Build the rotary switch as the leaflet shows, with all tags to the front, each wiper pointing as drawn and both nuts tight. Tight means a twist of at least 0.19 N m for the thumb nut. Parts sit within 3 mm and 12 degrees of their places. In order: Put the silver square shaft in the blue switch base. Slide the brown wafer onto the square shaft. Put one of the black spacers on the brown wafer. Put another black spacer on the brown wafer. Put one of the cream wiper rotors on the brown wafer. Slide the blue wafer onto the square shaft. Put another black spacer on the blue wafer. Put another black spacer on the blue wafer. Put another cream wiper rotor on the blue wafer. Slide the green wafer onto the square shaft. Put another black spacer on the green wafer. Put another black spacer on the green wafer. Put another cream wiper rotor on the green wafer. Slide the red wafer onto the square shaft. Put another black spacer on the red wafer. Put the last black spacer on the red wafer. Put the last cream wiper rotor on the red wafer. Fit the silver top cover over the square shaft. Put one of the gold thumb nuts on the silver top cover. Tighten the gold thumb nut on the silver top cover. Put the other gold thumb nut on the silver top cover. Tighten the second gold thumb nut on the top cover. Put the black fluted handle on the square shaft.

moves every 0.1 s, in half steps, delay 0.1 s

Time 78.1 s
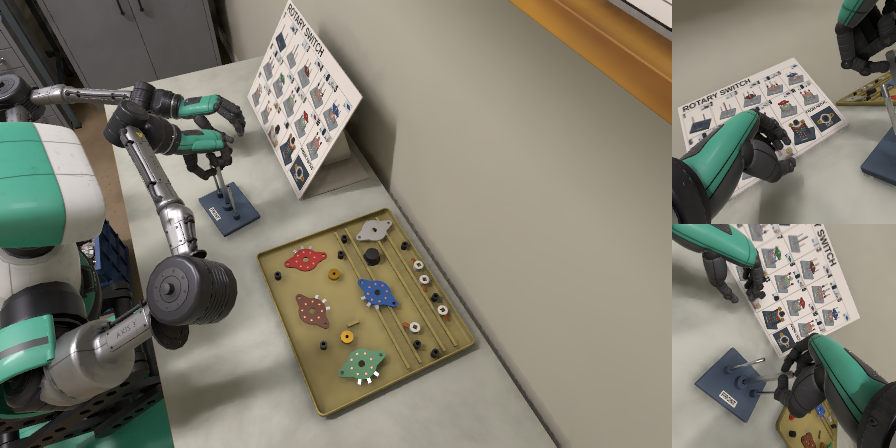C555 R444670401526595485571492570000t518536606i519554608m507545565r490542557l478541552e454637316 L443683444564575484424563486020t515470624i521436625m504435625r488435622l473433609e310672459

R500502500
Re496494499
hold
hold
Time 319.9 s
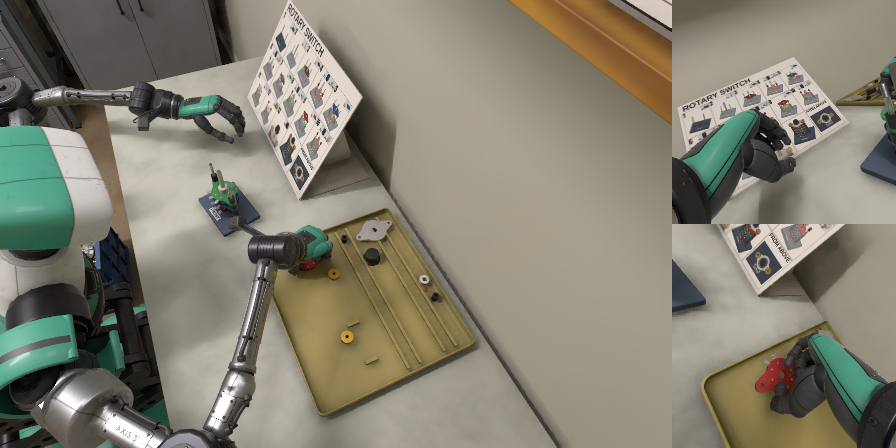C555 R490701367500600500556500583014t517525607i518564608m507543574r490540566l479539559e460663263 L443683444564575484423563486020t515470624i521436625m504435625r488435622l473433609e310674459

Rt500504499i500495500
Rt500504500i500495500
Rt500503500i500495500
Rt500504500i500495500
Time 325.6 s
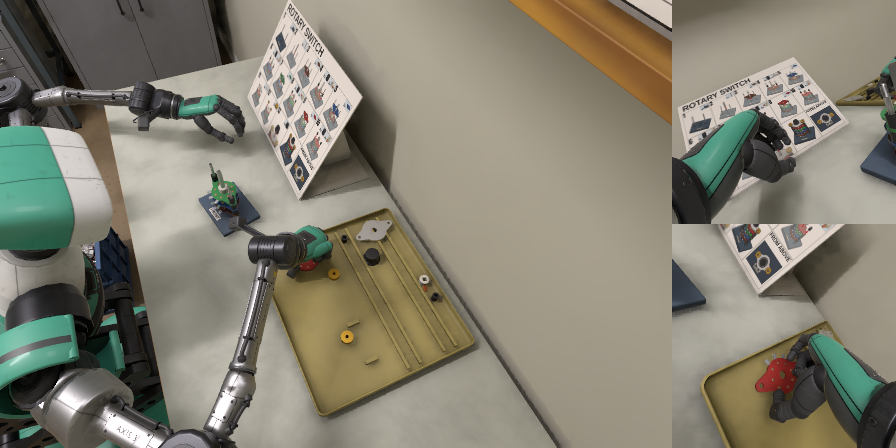C555 R490701367500600500556500583032t515515610i515579611m507543574r490540566l478539559e460664263 L443683444564575484423563486020t515470624i521436625m504435625r488435622l473433609e310674459

R500502500t500499500i500501499m500500501r500500501l501500501
Rt500502500i500498499m500500501r500500501l500500501
Rm500500498r500501499l500501499
Ri500497499r500500497l500500497
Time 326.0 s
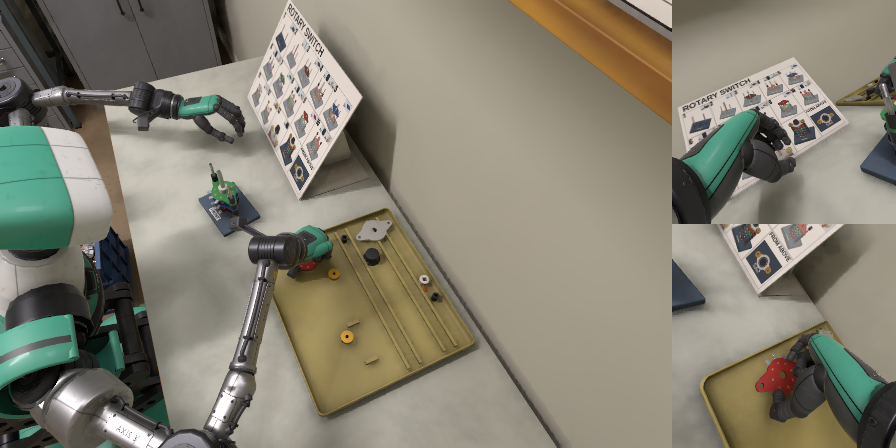C555 R490701367500600500556500583031t515515610i515578611m507543573r490540565l479539559e460664263 L443683444564575484424563486020t515470624i521436625m504435625r488435622l473433609e310674459

Rt500503499m500500497r500500497
Rm500500497r500500497l500500498
Rl500501498
Rm500501498
Rt500503500m500501498r499501498
hold
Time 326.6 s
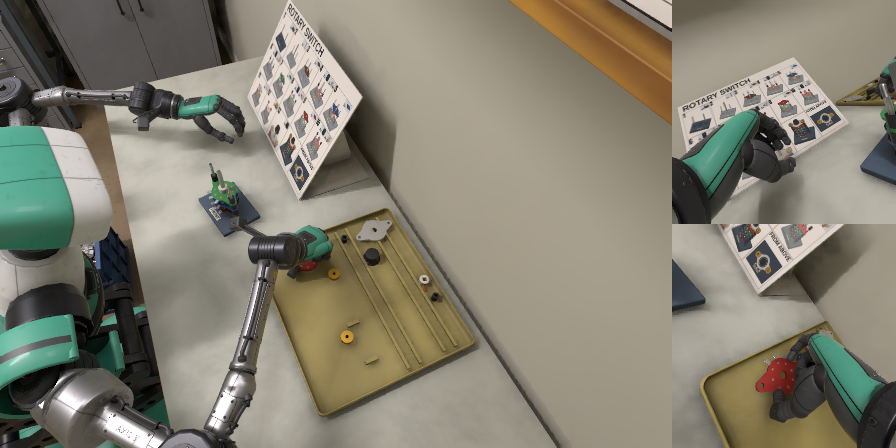C555 R490701367500600500556500583031t515515610i515578610m507544567r490541560l479540554e460664263 L443683444564575484424563486020t515470624i521436625m504435625r488435622l473433609e310674459

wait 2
R500498500
R500494500
R500488500
R497484500t500504499l500500499
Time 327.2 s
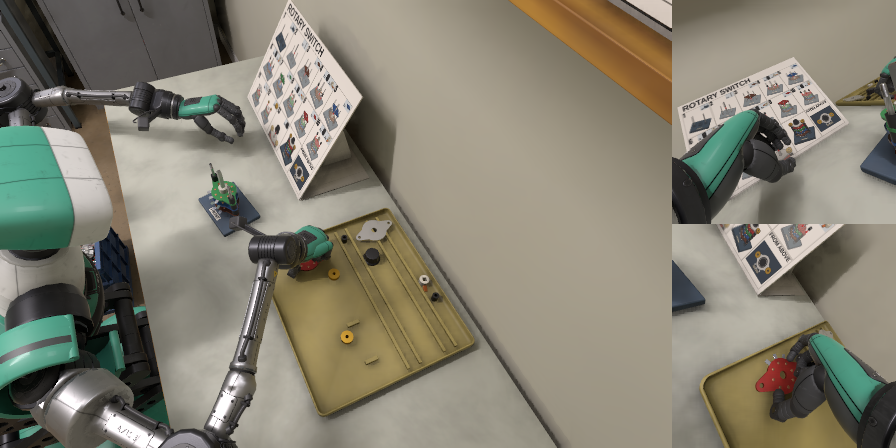C555 R491701367500600500556500583031t515515610i516578610m507544567r490541559l478540554e460664264 L443683444564575484423563486020t515470624i521436625m504435625r488435622l473433609e310674459

R497482500i501496499m500500498r500501498l500501498
R499482499t501505499
R500482500m500500497r500501498l500501498
R500484500r500501498
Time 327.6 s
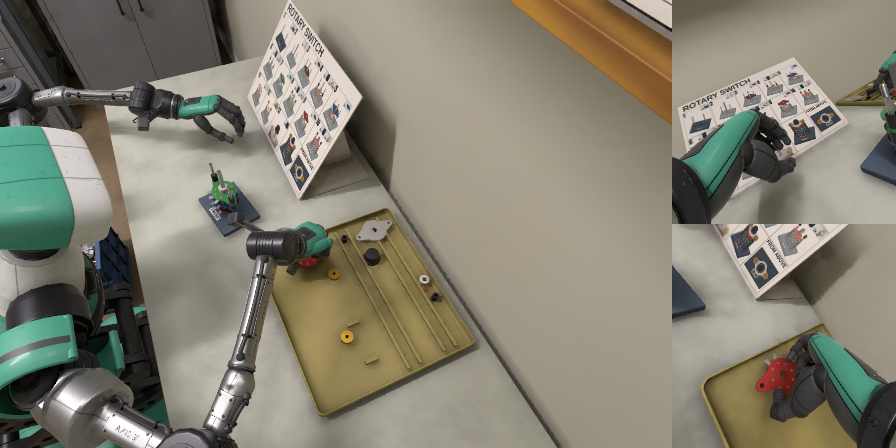C555 R490697367500600500556500583031t515516610i516578610m507544565r490542557l478541552e460663264 L443683444564575484424563486020t515470624i521436625m504435625r488435622l473433609e310674459

R500486500m500501498
R501490499
hold
hold
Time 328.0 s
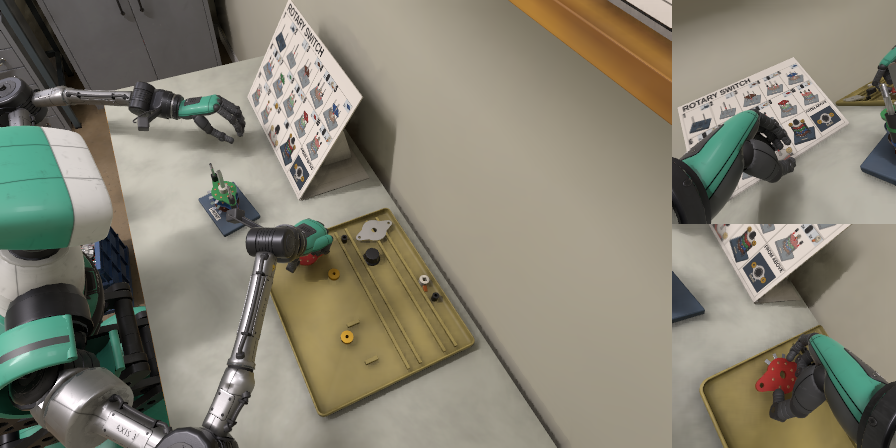C555 R490695367500600500556500583031t515516610i516578610m507545563r490543556l478542551e460662264 L443683444564575484424563486020t515470624i521436625m504435625r488435622l473433609e310674459

hold
R496492502500496500500
R493482504500490500500
R489470506500482500500
R487460507500476500500
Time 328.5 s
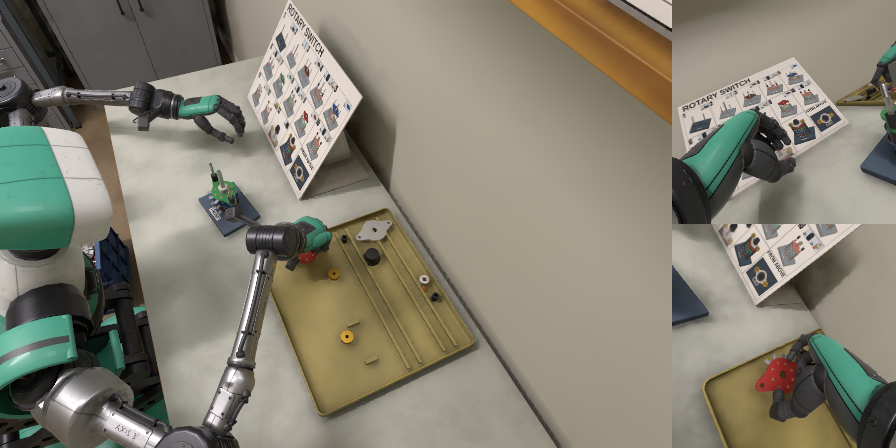C555 R490693367500600500552500585031t515516610i516578610m507545563r490543556l478542551e460662264 L443683444564575484423563486020t515470624i521436625m504435625r488435622l473433609e310674459

R486452509500472500500
R482450510500468500500
R481454515500466500500e505484518
R482460516500466500500
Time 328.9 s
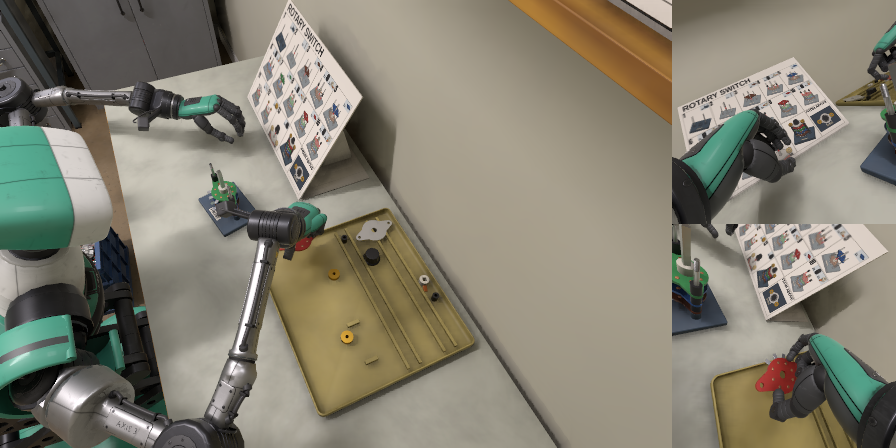C555 R486683369500600500533500595031t515516610i516578610m507545563r490543556l478542551e461660267 L443683444564575484423563486020t515470624i521436625m504435625r488435622l473433609e310674459

R482468516500466500500
R483472515500466500500
R485474513500466500500
R485474513500466500500
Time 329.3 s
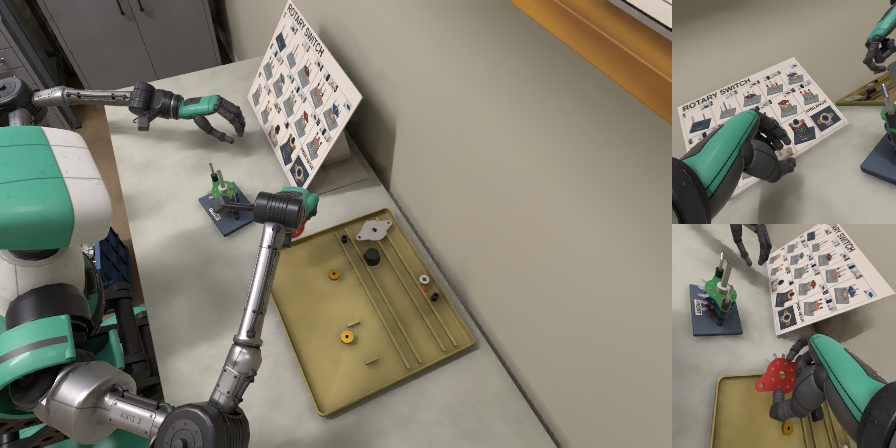C555 R483677373501600500509500600031t515516610i516578610m507545563r490543556l478542551e462658272 L443683444564575484423563486020t515470624i521436625m504435625r488435622l473433609e310674459

R485476510499466501500
R486476509499466501500
R486476509501466501500e505492527
R486476509501466501500
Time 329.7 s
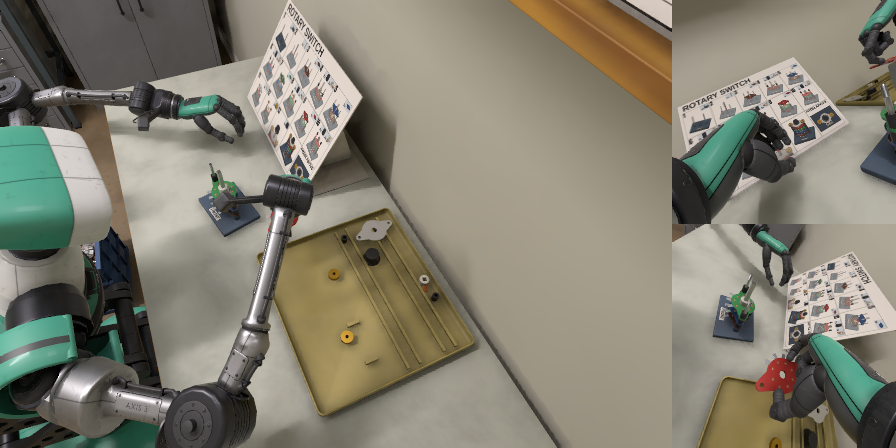C555 R480672375500600500484500599031t515516610i516578610m507545563r490543556l478542551e464657278 L443683444564575484423563486020t515470624i521436625m504435625r488435622l473433609e310674459

R485478510500466500500
R485484510500466500500
R485486510500466500500
R485486510500466500500
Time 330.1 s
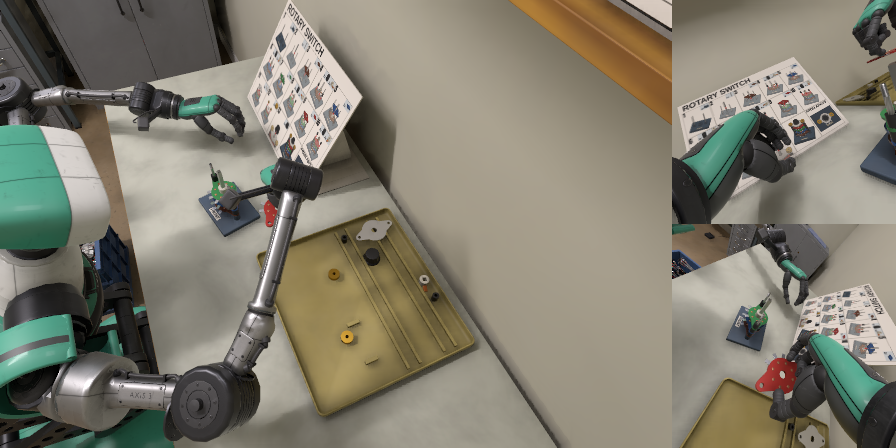C555 R477668377500600500460500592031t515516610i516578610m507545563r490543556l478542551e465656284 L443683444564575484423563486020t515470624i521436625m504435625r488435622l473433609e310673459

R482484510500466500500
R480486512500466500500
R481488515500466500500e500488541
R479488516499466501500
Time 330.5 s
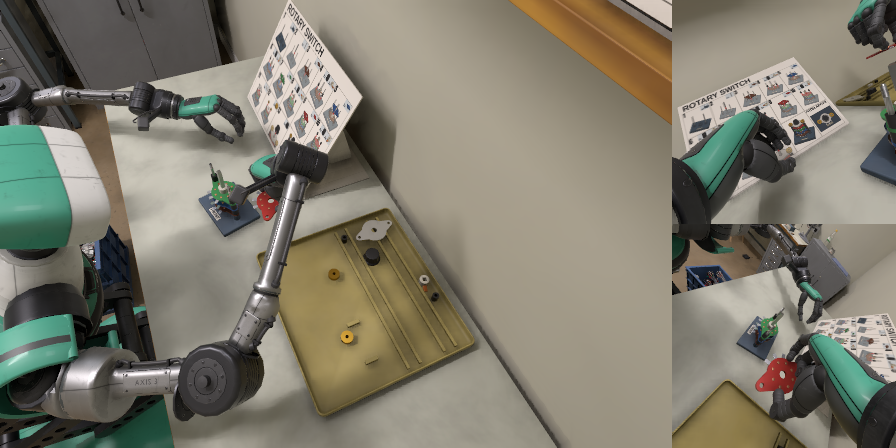C555 R473665379500600501439499579031t515516610i516578610m507545563r490543556l478542551e465656292 L443683444564575484423563486020t515470624i521436625m504435625r488435622l473433609e310673459

R476490516499468499500
R472492518499466499500
R468496522500466500500
R465498528500466500500
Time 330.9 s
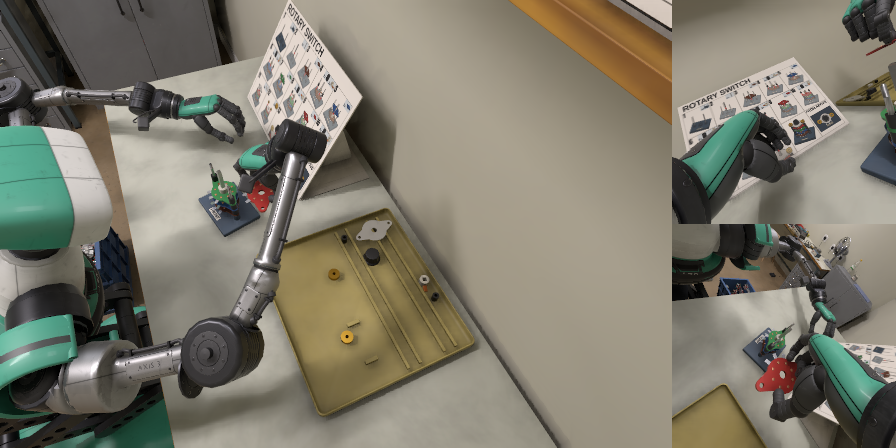C555 R468663383500600500421500562031t515516610i516578610m507545563r490543556l478542551e465654301 L443683444564575484424563486020t515470624i521436625m504435625r488435622l473433609e310674459

R457500534500466500500
R447500541500466500500e486490556
R437500548500466500500e480486561
R433500552500468500500
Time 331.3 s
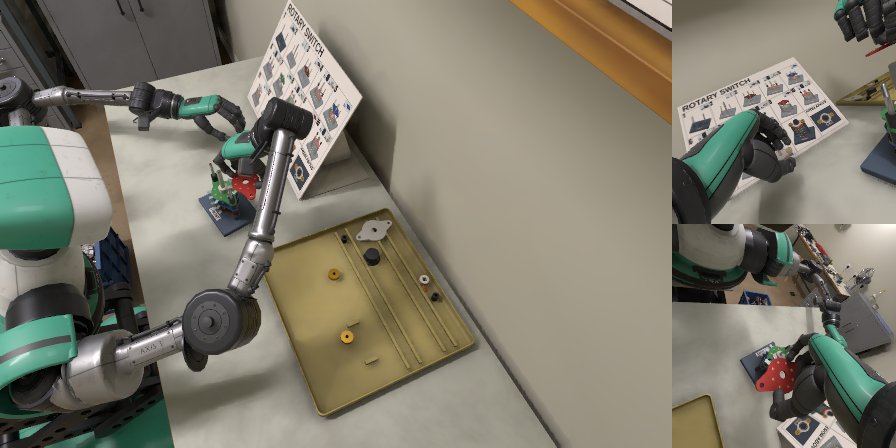C555 R457663392500600500407500538031t515516610i516578610m507545563r490543556l478542551e462652315 L443683444564575484423563486020t515470624i521436625m504435625r488435622l473433609e310673459

R435502548500470500500
R444506538500476500500
R458504526500486500500
R471502516
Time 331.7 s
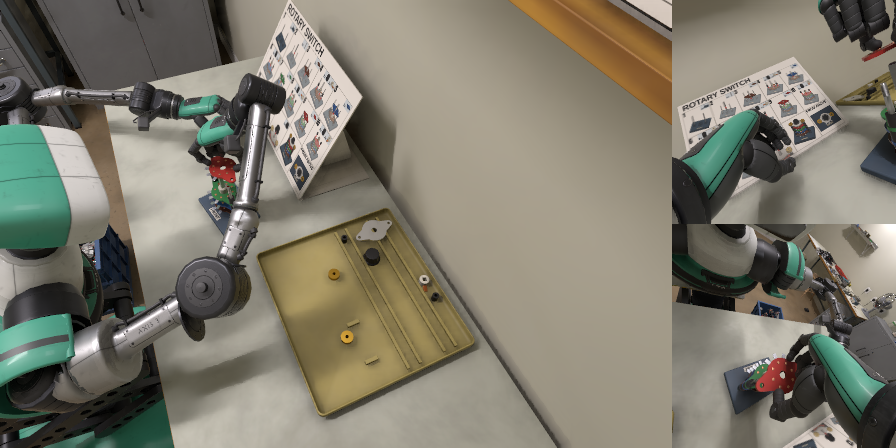C555 R446664400500600500402500522031t515516610i516578610m507545563r490543556l478542551e458652324 L443683445564575484423563486020t515470624i521436625m504435625r488435622l473433609e310673459

R485504507
R494508503
R499510499
R500508497
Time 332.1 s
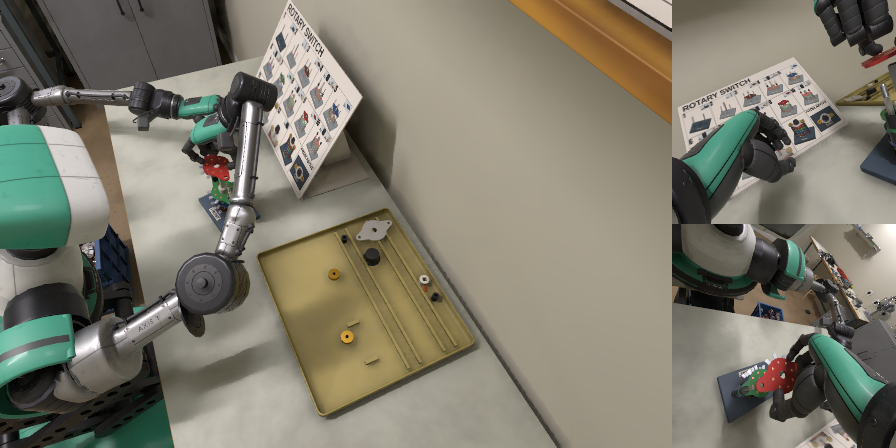C555 R443665401500600500402500521031t515516610i516578610m507545563r490543556l478542551e457653327 L443683444564575484423563486020t515470624i521436625m504435625r488435622l473433609e310673459

R500506497
R501504499
hold
R501502501
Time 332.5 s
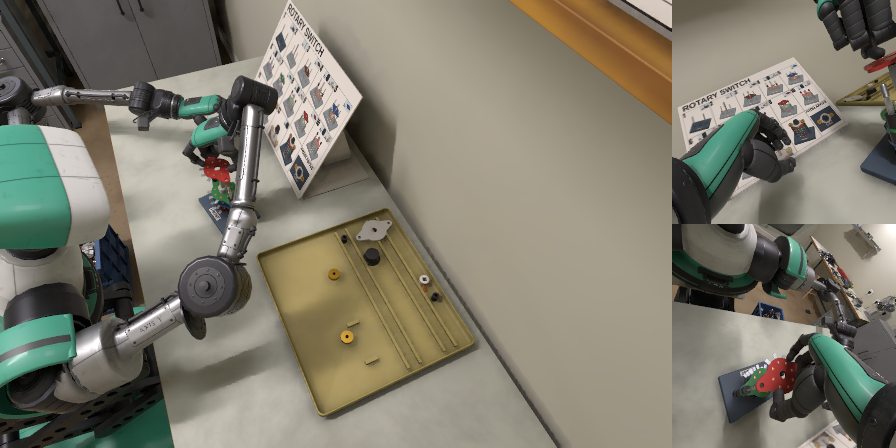C555 R443667401500600500402500521031t515516610i516578610m507545563r490543556l478542551e458654326 L443683444564575484423563486020t515470624i521436625m504435625r488435622l473433609e310673459

hold
hold
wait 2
R499500499500500503500
R497502500502500504500
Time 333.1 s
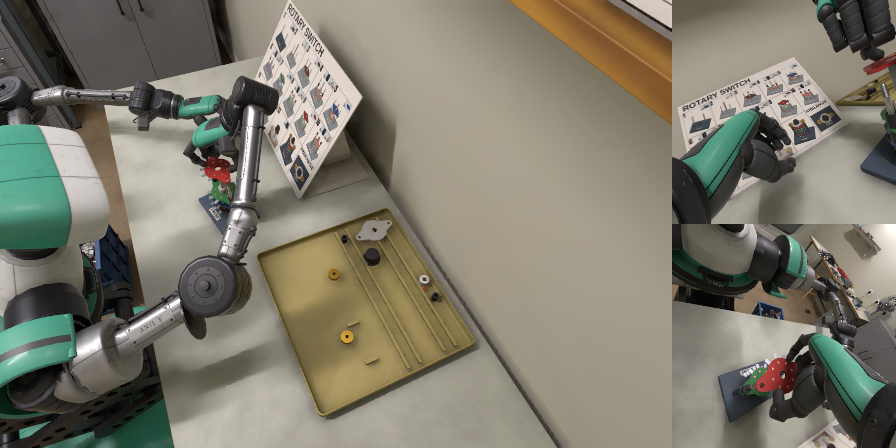C555 R443667401500600500402500521031t515516610i516578610m507545563r490543556l478542551e458654326 L443683444564575484423563486020t515470624i521436625m504435625r488435622l473433609e310673459

Rt502505499i500496500
R499502499
R499502499
R499506499
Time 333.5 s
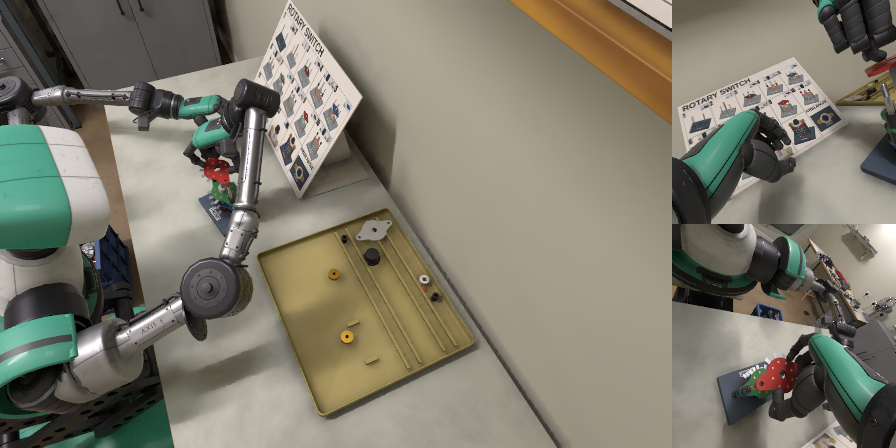C555 R443668401498600501402498521031t517516610i515578611m507545563r490543556l478542551e459655326 L443683444564575484423563486020t515470624i521436625m504435625r488435622l473433609e310673459

R499506499
R499506499
R499504499
R500506500t499504499e501496496
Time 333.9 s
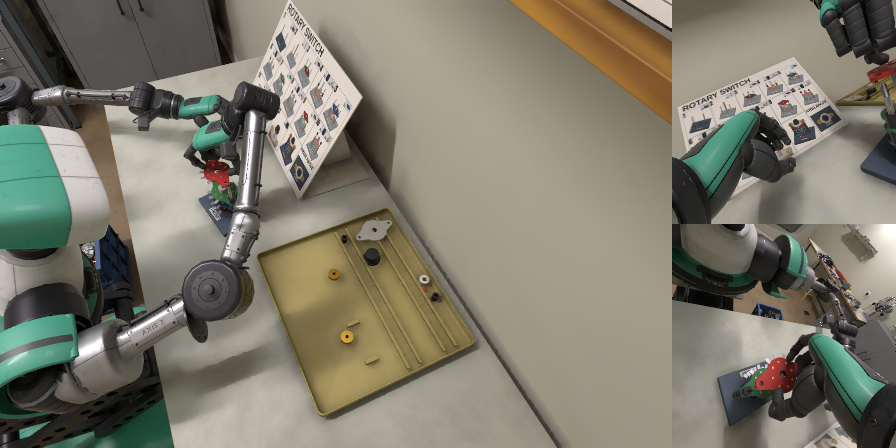C555 R443669401498600501402498521031t517516610i515578611m507545563r490543556l478542551e459656325 L443683444564575484423563486020t515470624i521436625m504435625r488435622l473433609e310673459

R501506499
hold
R499500499
hold
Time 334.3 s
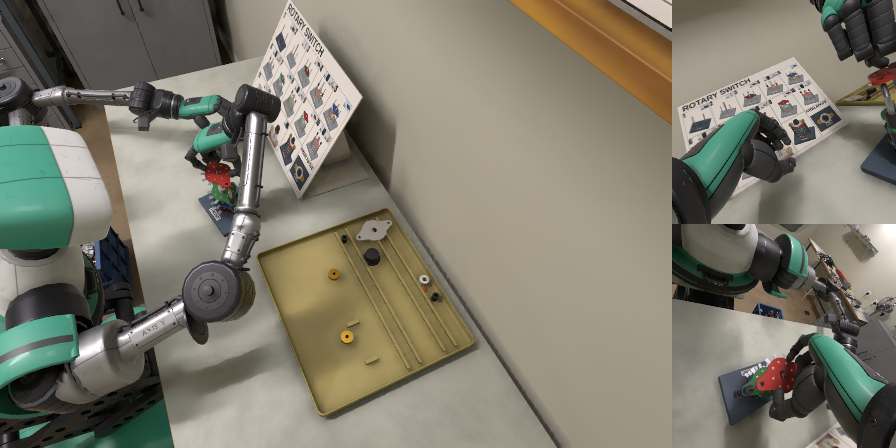C555 R443670401498600501402498521031t516516609i515578611m507545563r490543556l478542551e459655324 L443683444564575484424563486020t515470624i521436625m504435625r488435622l473433609e310674459

hold
hold
R501500499501498501500
R501500499503496503500
R501500499503496503500
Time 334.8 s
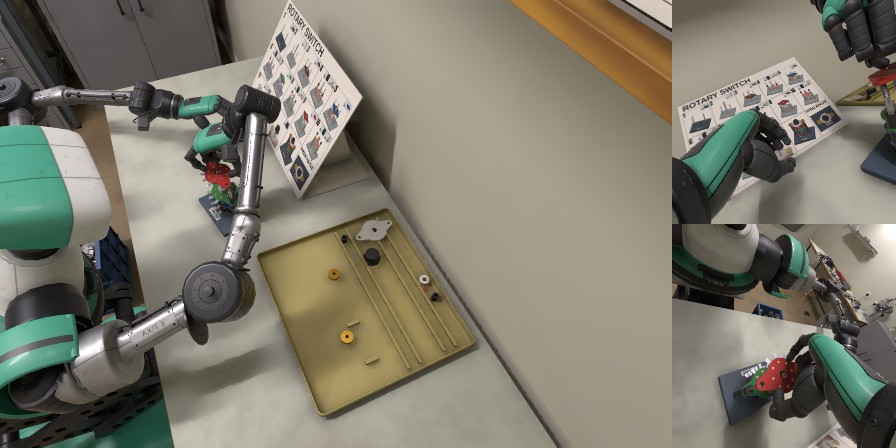C555 R443670401498600501402497520031t516516609i515579611m507545563r490543556l478542551e459656324 L443683444564575484424563486020t515470624i521436625m504435625r488435622l473433609e310674459

hold
R500500500
hold
R499502499
R499504499
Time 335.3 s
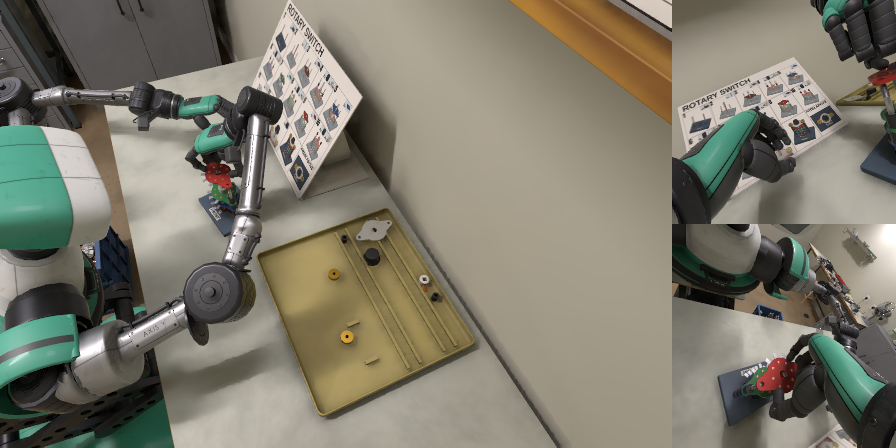C555 R443670401497600502402496519031t516516609i515579611m507545563r490543556l478542551e460656324 L443683444564575484423563486020t515470624i521436625m504435625r488435622l473433609e310674459

R500504497
R501504499
R500504500
R500504500
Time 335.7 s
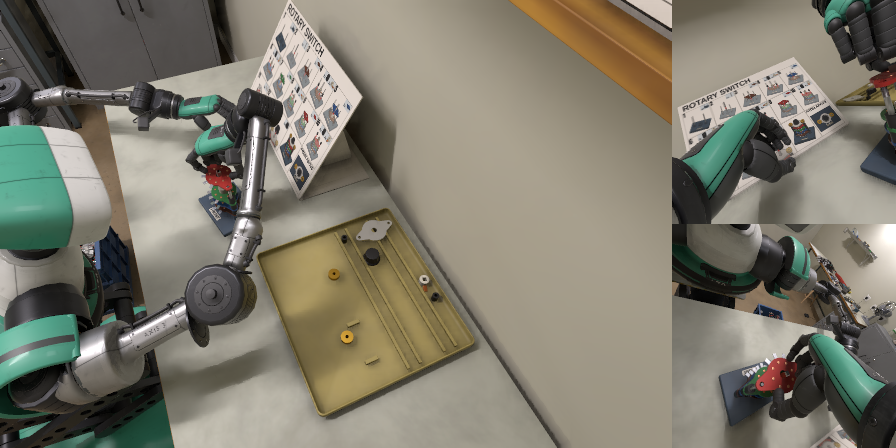C555 R443672401497600502402496519031t516516609i515578611m507545563r490543556l478542551e460657324 L443683444564575484423563486020t515470624i521436625m504435625r488435622l473433609e310674459

R499504499
R499504499
R500506500
R500506500
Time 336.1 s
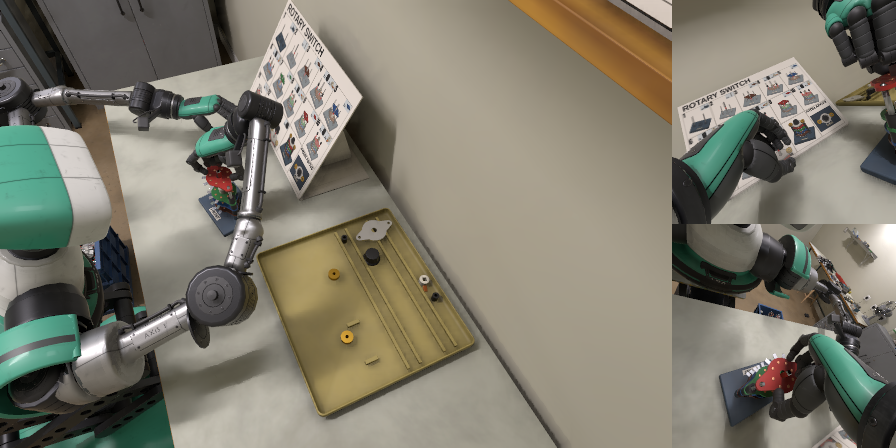C555 R443673401497600502402496519031t516516609i515578611m507545563r490543556l478542551e460658324 L443683444564575484423563486020t515470624i521436625m504435625r488435622l473433609e310674459

R499506501
hold
R500500500
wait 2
Rt500502499i501498499
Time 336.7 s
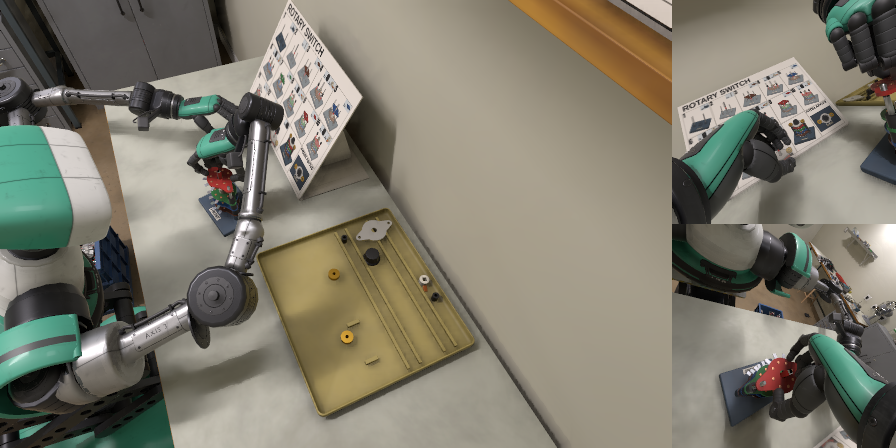C555 R443674401497600502402496519031t516516609i515578611m507545563r490543556l478542551e460658324 L443683444564575484423563486020t515470624i521436625m504435625r488435622l473433609e310674459

Rt500501500i500499500
Rt500499502i500501502
Rt499499503i499502504
Rt500497505i500503505m500500501r500500501
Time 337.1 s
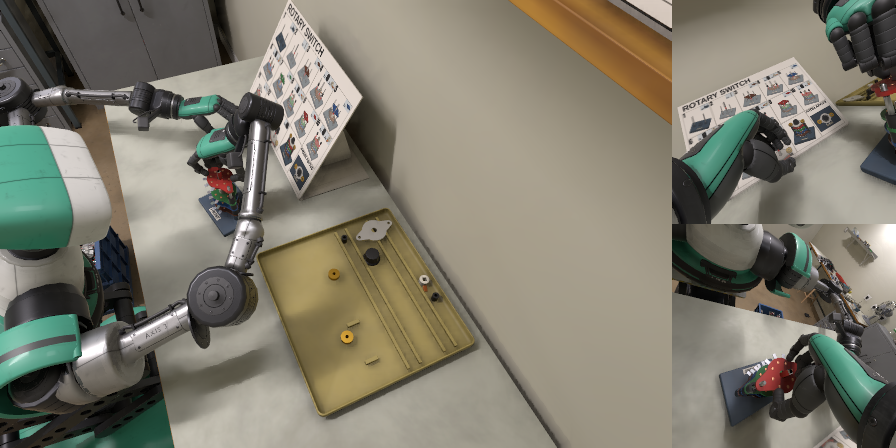C555 R443674401497600502402496519032t516516610i515579612m507545563r490543556l478542551e460658324 L443683444564575484423563486020t515470624i521436625m504435625r488435622l473433609e310674459

Rt500494507i500505506m500499505r500498504l500500503
Rt500494506i500505505m500499506r500499503l501498505
Rt500495504m500500506r500498507l500499503
Rm500500506l501498504
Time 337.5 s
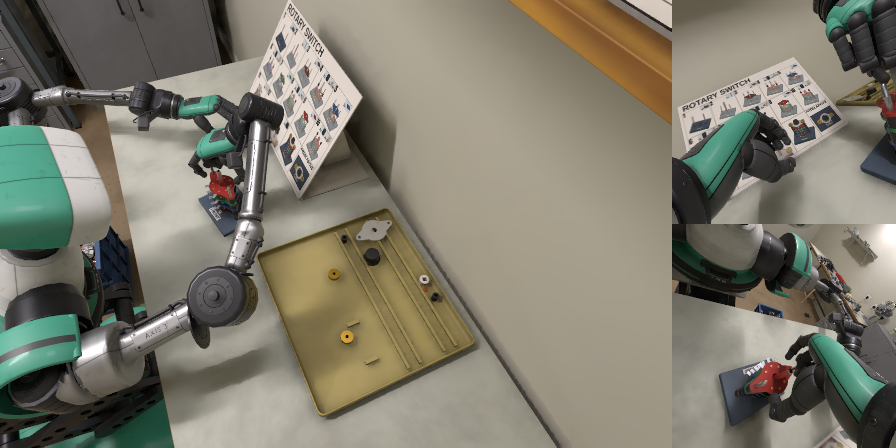C555 R443674401497600502402496519041t515509618i515585619m507544568r490541560l478541555e460658324 L443683444564575484423563486020t515470624i521436625m504435625r488435622l473433609e310674459

Rm500499505r500499505
R500498500m500499504l501499503
R500496500t499499500r500500502
R500486500l500500502
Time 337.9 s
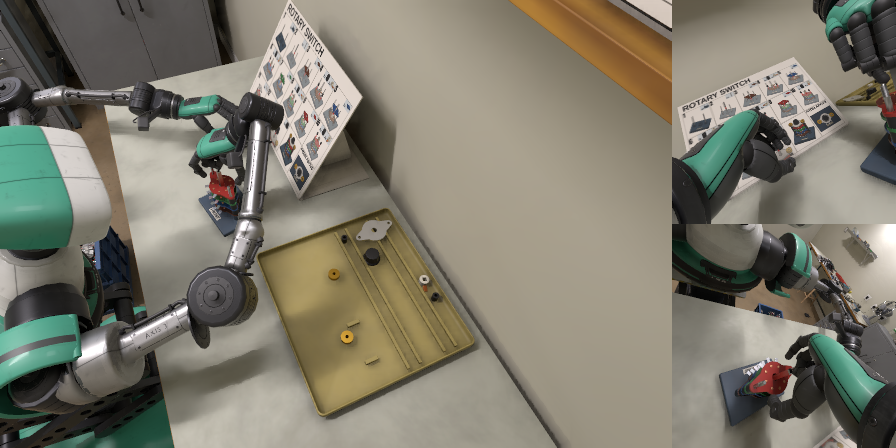C555 R443674401497600502402496519042t516508619i515586620m507544573r490540565l479539558e460658324 L443683444564575484423563486020t515470624i521436625m504435625r488435622l473433609e310674459

R500472500
R500460500
R501452499
R520454491500506500500
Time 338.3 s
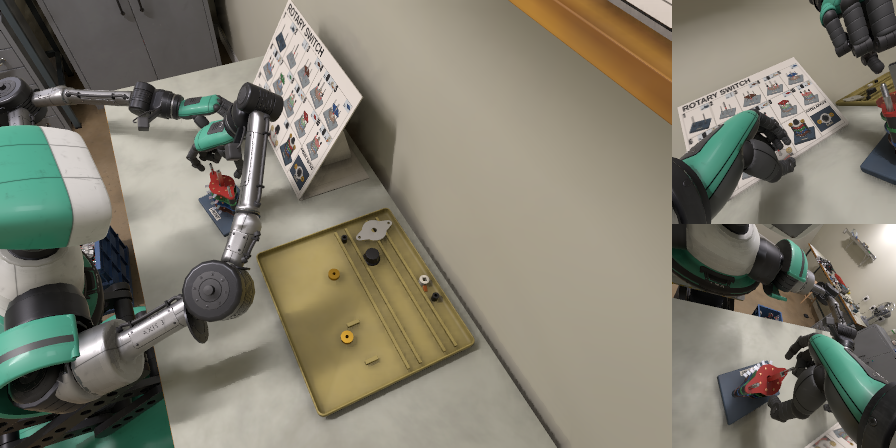C555 R444666401497600502402496519043t515507619i515586620m507544574r490540566l479539560e458655326 L443683444564575484424563486020t515470624i521436625m504435625r488435622l473433609e310674459

R548466485501514501500e500480486
R569484477501522501500e509490473
R572498477500528500500e513500469
R569502477500532500500e515502464
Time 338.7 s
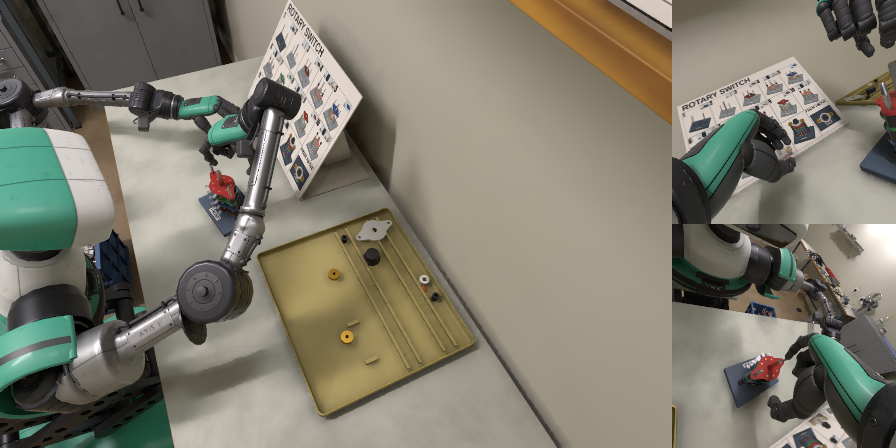C555 R454662398496600503405495530043t515507619i515586620m507544574r490540566l479539560e459652323 L443683444564575484423563486020t515470624i521436625m504435625r488435622l473433609e310675459

R567508476500534500500e516504463
R569512474500532500500e515506461
R570514476500532500500
R569514477500532500500
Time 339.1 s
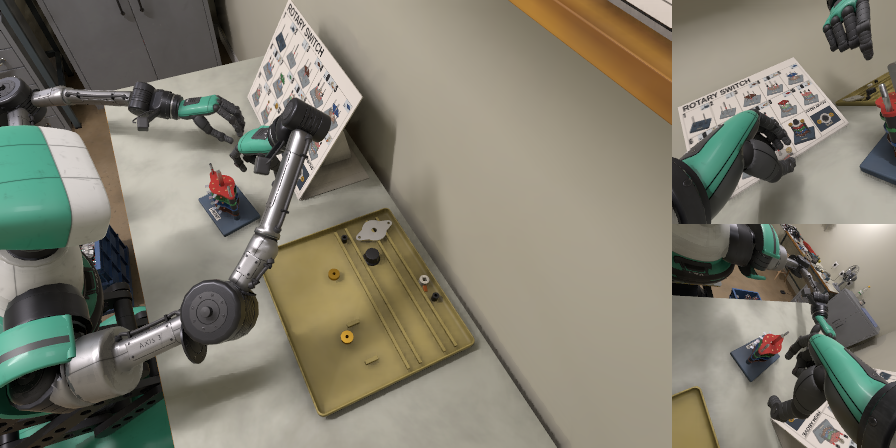C555 R468664393497600504414495551043t515507619i515586620m507544574r490540566l479539560e462653316 L443683444564575484423563486020t515470624i521436625m504435625r488435622l473433609e310674459

R567518479500532500500
R570526479500532500500
R574532477500534500500
R576538476500534500500
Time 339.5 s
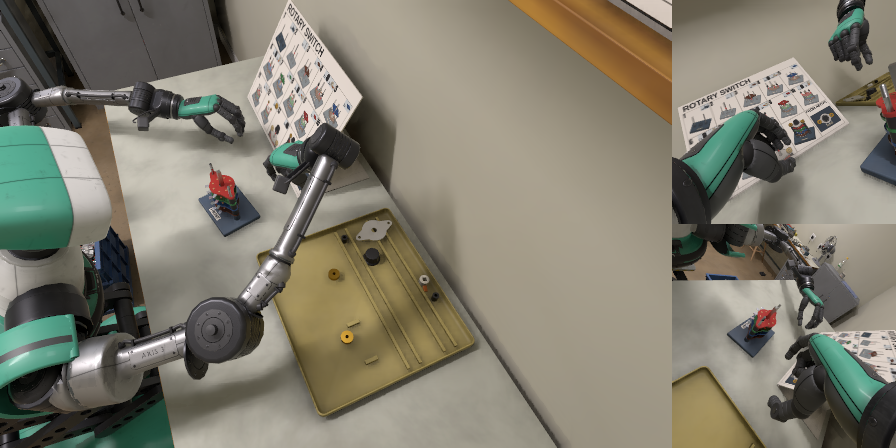C555 R483668389497600504429495570043t515507619i515586620m507544574r490540566l479539560e464656309 L443683444564575484424563486020t515470624i521436625m504435625r488435622l473433609e310674459

R573536476500532500500
R572536477500530500500e505508480
R569536477500526500500
R566536477499522499500
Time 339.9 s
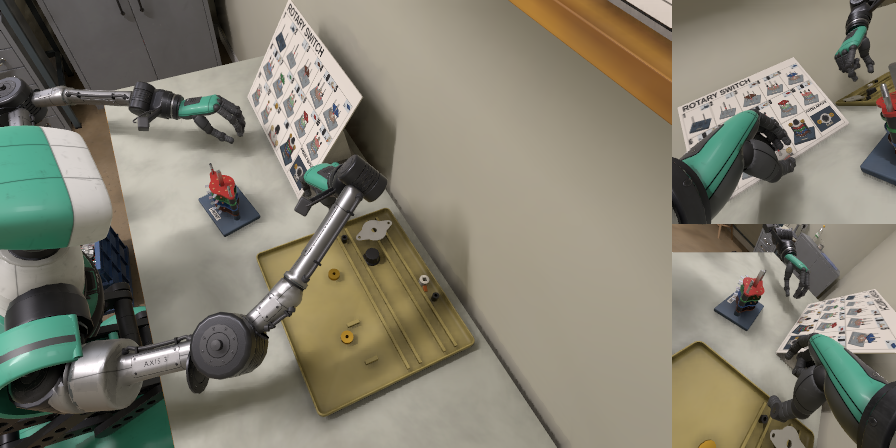C555 R499676384497600505446494584043t515507619i515586620m507544574r490540566l479539560e466659304 L443683444564575484424563486020t515470624i521436625m504435625r488435622l473433609e310674459

R558538480499518499500
R546532483500514500500
R532522489500510500500
R518512493
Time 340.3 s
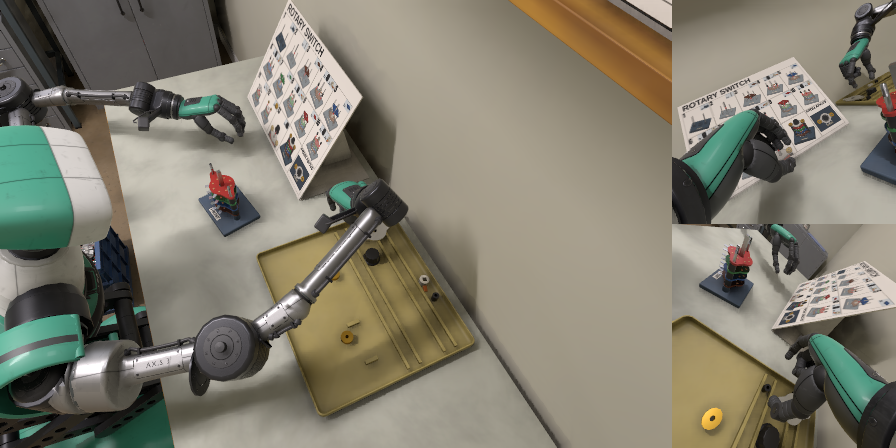C555 R510684380497600505457494590043t515507619i515586620m507544574r490540566l479539560e466661304 L443683444564575484423563486020t515470624i521436625m504435625r488435622l473433609e310674459

R507504496
R501500499
hold
hold
hold
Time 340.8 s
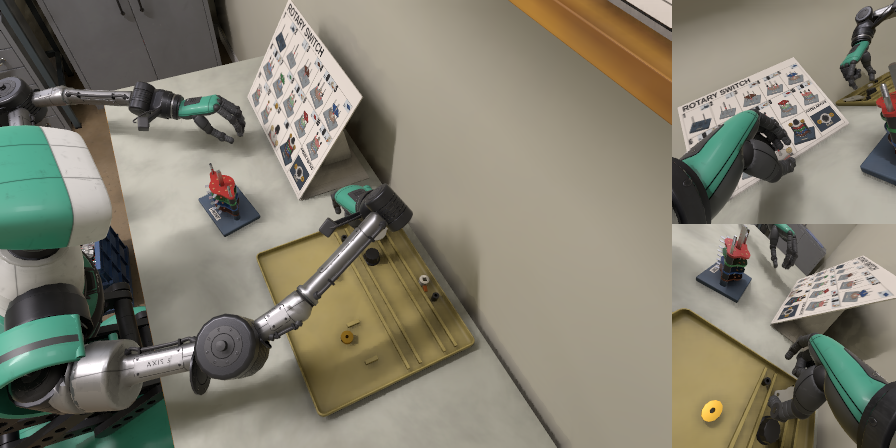C555 R511685379498600504458495591043t515507619i515586620m507544574r490540566l479539560e466662305 L443683444564575484423563486020t515470624i521436625m504435625r488435622l473433609e310674459

hold
R500500500500502500500t501498501i500503501
Rt501492504i500510504
Rt501486505i500516505
R499498499t500484503
Rt499489501i500508500
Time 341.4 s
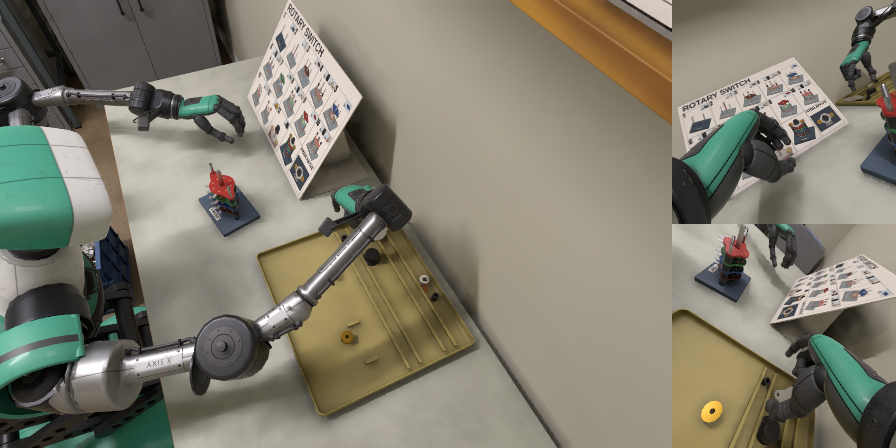C555 R512685379498600504459495591061t516497623i515600625m507544574r490540566l479539560e466662304 L443683444564575484423563486020t515470624i521436625m504435625r488435622l473433609e310674459

Rt500494499i500503499
hold
Rt500499500
hold
